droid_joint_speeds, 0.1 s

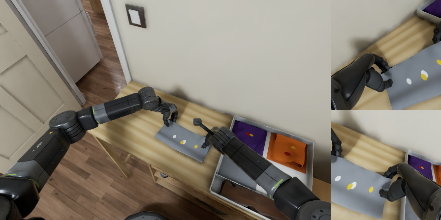R joints 93 29 -113 86 69 -47 83, 557 -84 873, -17 28 -95, 97 -11 -21, 30, tips 15 24 125, 24 69 125, 7 69 125, -10 41 66, -22 39 60. L joints 67 28 -69 75 59 -66 42, 584 106 872, -23 -18 -96, -97 11 21, 30, tips 15 -24 124, 24 -69 126, 6 -69 125, -10 -40 66, -21 -39 60. Torso joints 312. Base. Camera 182 -123 1613, 50 31 -81, 47 -88 -5

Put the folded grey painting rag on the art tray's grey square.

[0.03, 0.00, 0.04, -0.11, 0.14, -0.02, -0.18, 0.69, 0.000, 0.000, 0.000, 0.000, 0.000, 0.000, 0.000, 0.000, 0.000, 0.000, 0.000, 0.000, 0.000, 0.000, 0.000, 0.10, -0.03, 0.05, -0.12, 0.09, -0.07, -0.12, 0.70, 0.000, 0.000, 0.000, 0.000, 0.000, 0.000, 0.000, 0.000, 0.000, 0.000, 0.000, 0.000, 0.000, 0.000, 0.000, 0.000, 0.000, 0.000, 0.00]
